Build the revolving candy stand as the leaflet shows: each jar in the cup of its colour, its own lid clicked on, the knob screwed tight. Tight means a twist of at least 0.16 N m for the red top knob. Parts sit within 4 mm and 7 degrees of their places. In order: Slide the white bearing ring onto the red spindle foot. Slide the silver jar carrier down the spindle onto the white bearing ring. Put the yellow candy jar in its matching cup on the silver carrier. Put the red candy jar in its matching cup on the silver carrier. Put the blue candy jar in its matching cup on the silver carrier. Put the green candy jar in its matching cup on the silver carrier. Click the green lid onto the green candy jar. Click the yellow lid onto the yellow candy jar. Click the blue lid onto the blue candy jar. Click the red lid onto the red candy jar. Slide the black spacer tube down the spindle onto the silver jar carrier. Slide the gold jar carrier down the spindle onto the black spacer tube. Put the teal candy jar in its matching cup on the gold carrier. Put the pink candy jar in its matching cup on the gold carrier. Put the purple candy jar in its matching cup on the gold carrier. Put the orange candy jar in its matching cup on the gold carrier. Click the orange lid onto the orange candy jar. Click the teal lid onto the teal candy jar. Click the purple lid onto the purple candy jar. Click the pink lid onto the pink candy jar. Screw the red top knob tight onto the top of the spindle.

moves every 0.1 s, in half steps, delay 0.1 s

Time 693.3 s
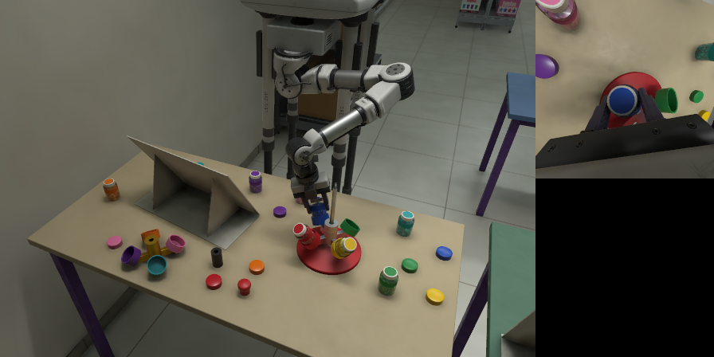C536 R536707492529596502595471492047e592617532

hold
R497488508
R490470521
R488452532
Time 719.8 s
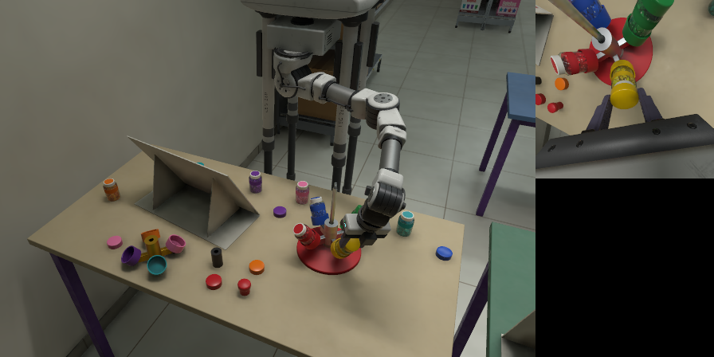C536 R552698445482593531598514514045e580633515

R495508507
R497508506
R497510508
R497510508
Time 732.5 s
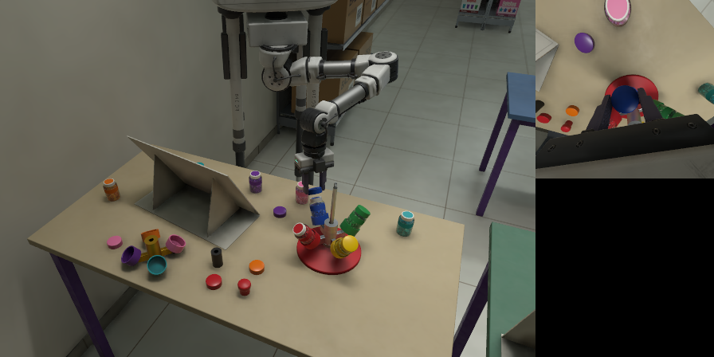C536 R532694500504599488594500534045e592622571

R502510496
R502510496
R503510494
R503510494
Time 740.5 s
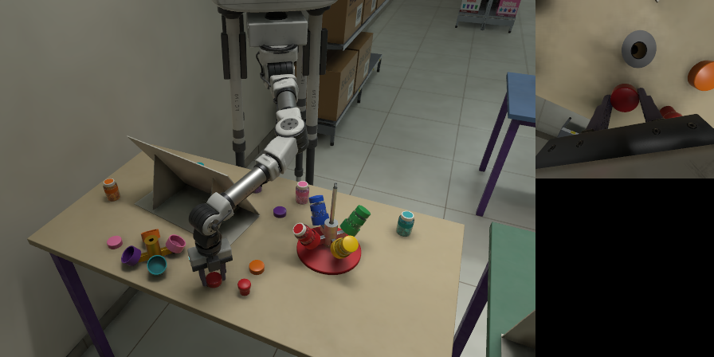C536 R457724440501600500593500536045e515646506

R558434528508500481500
R583424541513500472500
R601420551514500466500
R611422552516502462500
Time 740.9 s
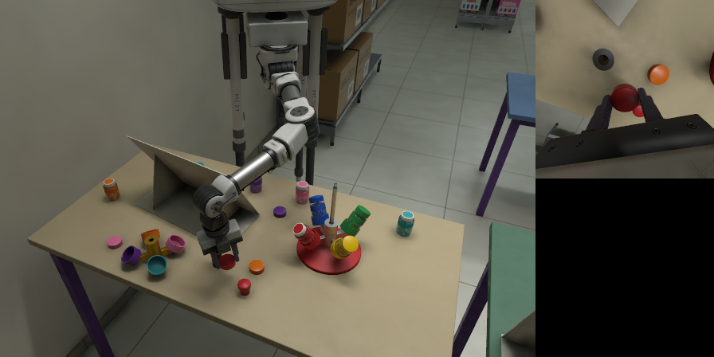C536 R470712446515599505592485536045e521638507

R616432549516502462500
R624440544516500462500e544458515
R630452541516500464500e546460519
R631460537514500466500e539442522
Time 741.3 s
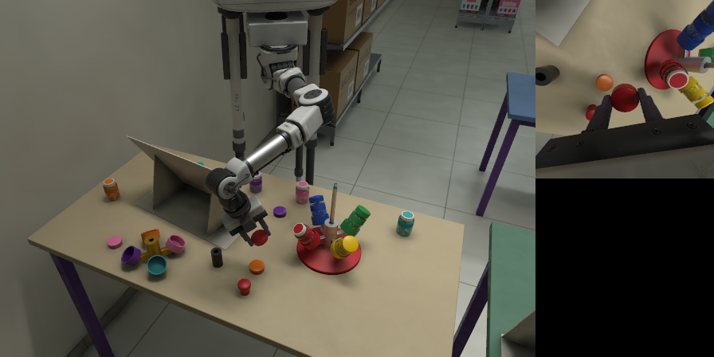C536 R497697456542590515584456532045e534625510

R610472531513500472500
R575486521508500483500
R542498513
R525504509502500496500
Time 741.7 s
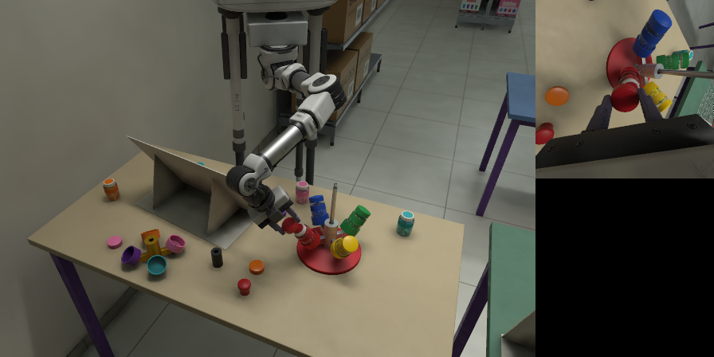C536 R513694460553583519577443529045e538618513

R515502504
hold
R502500500
hold
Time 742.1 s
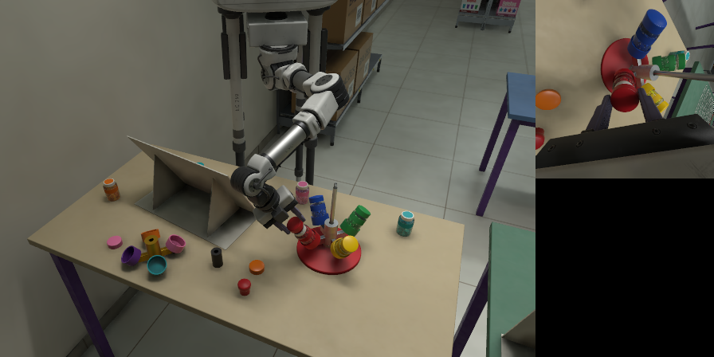C536 R516694461554582520576442529045e540618514

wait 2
R500502500
R502506502
R506510503
R508512503
R506512501
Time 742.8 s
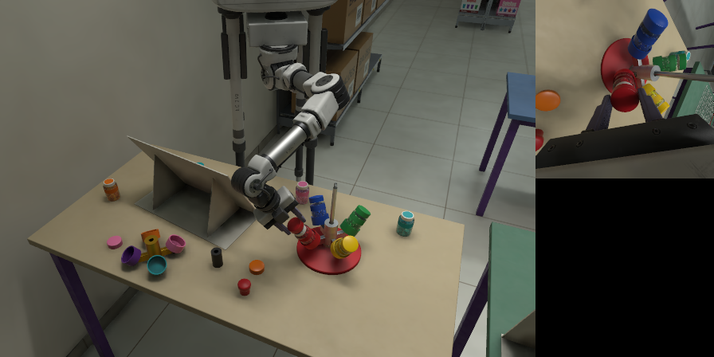C536 R516695461554582520577442529045e541618514

R506512501
R506512503
R506512503
R506510503
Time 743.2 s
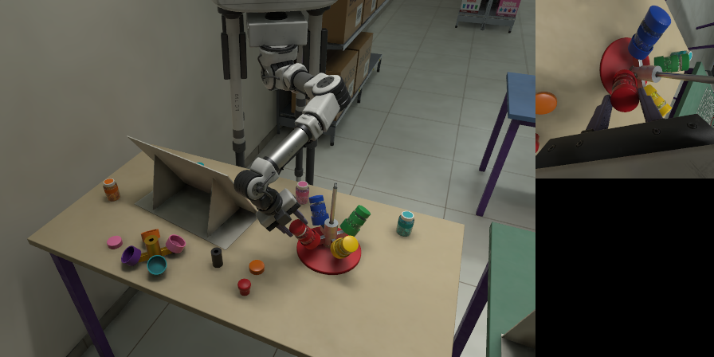C536 R518698462554582520576442529045e542619514

R506510501
R506510503
R506508503
R506506503
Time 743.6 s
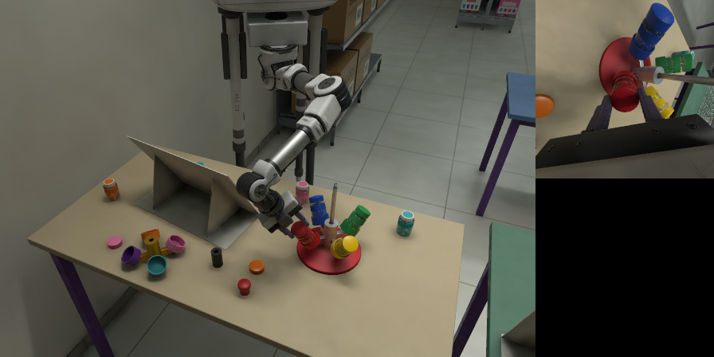C536 R519700462554582519577443529045e543620515

hold
hold
R500500500500500500500
hold
hold
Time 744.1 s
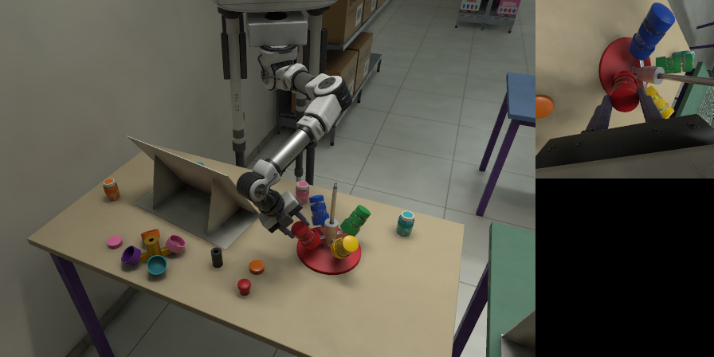C536 R519700462554582519577442529045e543620515

hold
R500502500500500500515
hold
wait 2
R500498500
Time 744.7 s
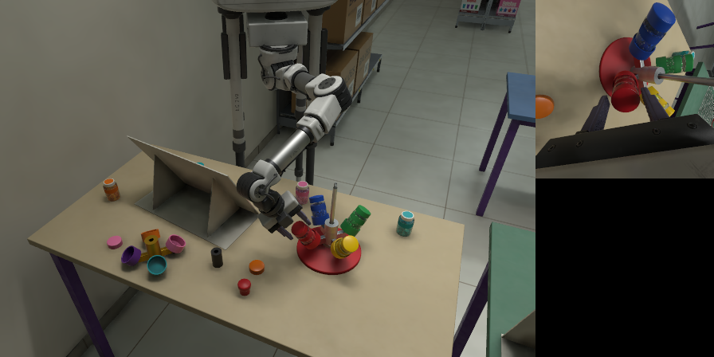C536 R519700462554582519577442529060e543620515

R494486497
R483472492500500502500
R458462487499494510500
R438460485499486522494
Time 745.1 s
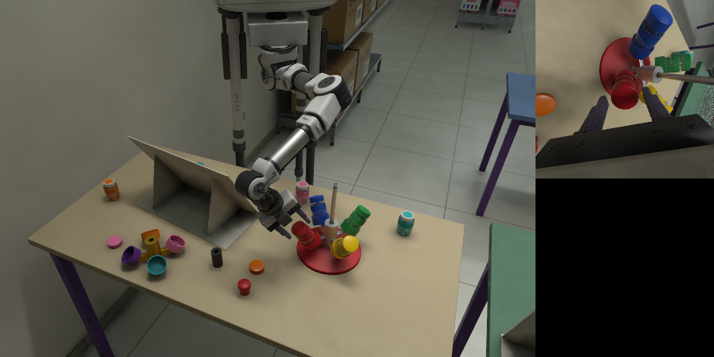C536 R517696462553582520577443529060e541618514

R414468488498476534500
R402480491499470540500
R395496496501468544504
R393508500503468544500
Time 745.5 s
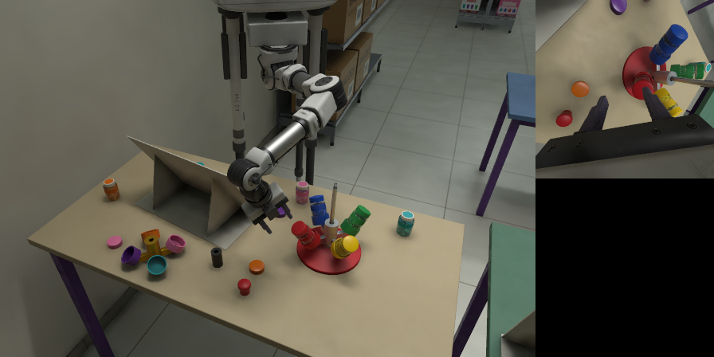C536 R499691459528592526582463543055e539621513

R398522502505468544500
R403530501507468545500
R407540497509466545500
R409546495513466543500
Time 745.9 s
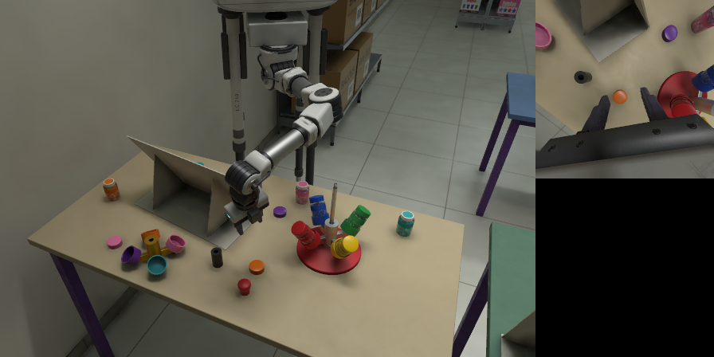C536 R478695460492594533578486560054e538631511

R409552495515468543500
R412556492517472540500
R435548493514478531500
R461534494510484521500
